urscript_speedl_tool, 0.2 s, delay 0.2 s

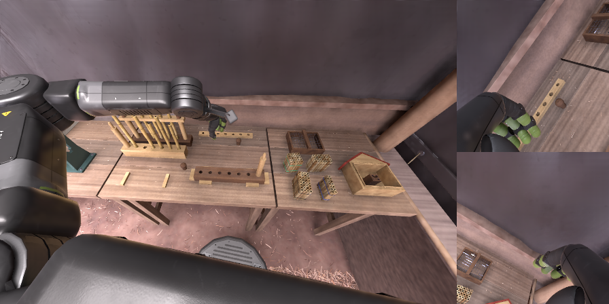R 461 36 269, 0 100 0, 18 0 98, 96, tips 15 -12 123, 21 106 124, 4 106 125, -13 107 122, -28 104 102. L -40 389 391, -5 100 2, -44 -1 -90, 31, tips 15 -24 124, 21 -70 125, 4 -70 125, -12 -71 122, -27 -73 109. Base. Head 10 52. Camera 665, 0 79 61, 100 0 0

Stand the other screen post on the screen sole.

speedl(in_tool([0.005, -0.003, -0.002, 0.00, 0.00, 0.00]), a=5) # right
rq_move(0) # right
set_thumb([0.000, 0.000, 0.000]) # right
set_index([0.000, 0.000, 0.000]) # right
set_middle([0.000, 0.000, 0.000]) # right
set_ring([0.000, 0.000, 0.000]) # right
set_little([0.000, 0.000, 0.000]) # right
speedl(in_tool([-0.239, 0.057, -0.006, 0.00, 0.00, 0.00]), a=5) # left
rq_move(172) # left
set_thumb([0.000, 0.000, 0.000]) # left
set_index([0.000, 0.000, 0.000]) # left
set_middle([0.000, 0.000, 0.000]) # left
set_ring([0.000, 0.000, 0.000]) # left
set_little([0.000, 0.000, 0.000]) # left
set_base([0.000, 0.000, 0.00])
set_head([0.00, 0.00])
